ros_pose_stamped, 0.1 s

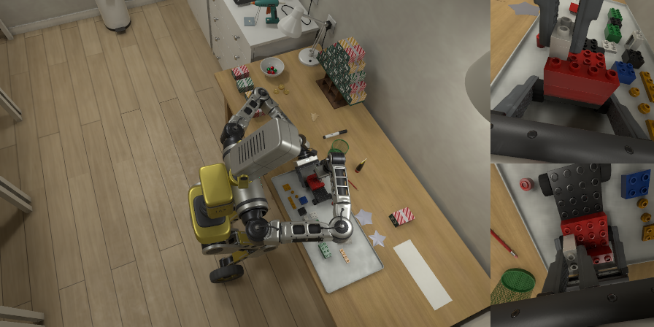R 424 5 90, -1 14 -99, -99 -15 -1, 15. L 399 19 22, 13 -88 -46, -99 -14 -1, 89. Base. Camera -115 -569 1454, 14 46 -88, 97 -24 2
right_pose: {position: {x: 0.4241, y: 0.0055, z: 0.0904}, orientation: {x: -0.756, y: 0.651, z: 0.050, w: 0.050}}
right_gripper: {position: 0.0146}
left_pose: {position: {x: 0.3990, y: 0.0189, z: 0.0218}, orientation: {x: 0.644, y: -0.560, z: 0.396, w: 0.339}}
left_gripper: {position: 0.0895}
base: {forward: 0.0000, left: 0.0000, turn_left: 0.000}

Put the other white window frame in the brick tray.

right_pose: {position: {x: 0.4199, y: 0.0046, z: 0.0902}, orientation: {x: -0.757, y: 0.646, z: 0.008, w: 0.099}}
right_gripper: {position: 0.0000}
left_pose: {position: {x: 0.3992, y: 0.0191, z: 0.0218}, orientation: {x: 0.644, y: -0.560, z: 0.396, w: 0.340}}
left_gripper: {position: 0.0794}
